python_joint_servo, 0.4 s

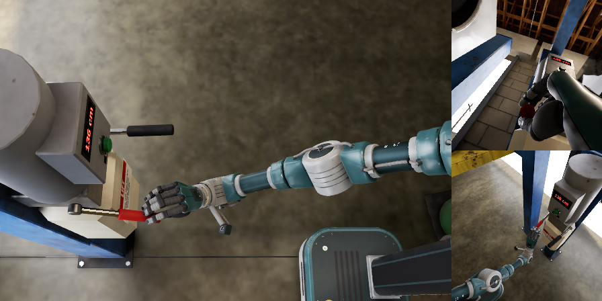R joints 44 7 -47 15 -152 -85 -166, 703 -92 1055, 89 42 16, -17 -1 99, 18, tips 10 32 123, 21 60 126, 2 70 124, -12 55 121, -28 56 109. Torso joints 854. Camera 535 81 2050, 0 -32 -95, -100 0 0
arm.servo_j([0.768, 0.122, -0.818, 0.255, -2.652, -1.477, -2.894])
arm.gripper.move(0.018)
arm.move_thumb(0.010, 0.032, 0.123)
arm.move_index(0.021, 0.060, 0.126)
arm.move_middle(0.002, 0.070, 0.124)
arm.move_ring(-0.012, 0.055, 0.121)
arm.move_little(-0.028, 0.056, 0.109)
torso.move(0.854)

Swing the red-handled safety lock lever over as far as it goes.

arm.servo_j([0.756, 0.141, -0.823, 0.300, -2.654, -1.452, -2.907])
arm.gripper.move(0.002)
arm.move_thumb(0.020, 0.070, 0.104)
arm.move_index(0.020, 0.036, 0.115)
arm.move_middle(0.004, 0.050, 0.120)
